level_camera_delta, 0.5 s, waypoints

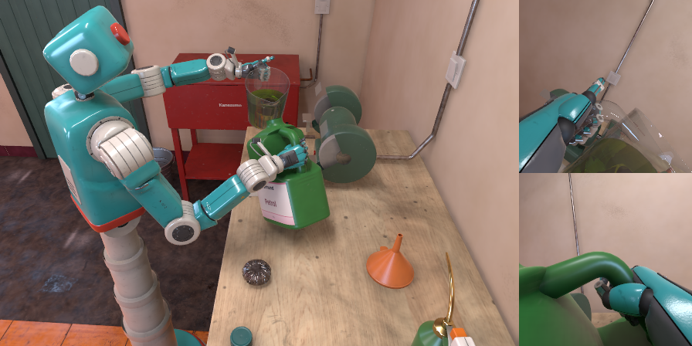R 104 500 784, 45 21 87, 82 -49 -30, 0, tips 24 43 67, 13 23 47, 3 22 47, -6 19 44, -14 19 43. L 26 402 995, 65 13 -75, -76 7 -64, 0, tips 42 -63 53, 14 -25 42, 3 -26 40, -8 -26 38, -19 -30 37. Camera 1657, -1 60 80, 100 1 0

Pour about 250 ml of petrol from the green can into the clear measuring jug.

R500499500500500501500t499504498i501508489m500507490r499509491l500509486 L496495496507500502500t500500500i501498497m500498497r500498498l500499500
